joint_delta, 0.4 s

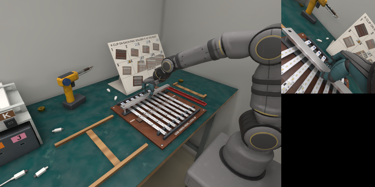R joints -24 7 -20 115 2 22 2, 511 47 47, 0 2 -100, 100 2 0, 17, tips 14 23 104, 18 53 105, 4 53 105. Torso joints 378. Base. Camera 61 520 450, 62 -59 -52, -68 -74 2

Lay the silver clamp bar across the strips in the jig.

R522506513508553483445485t502516495i500489496m499496498 B500500500
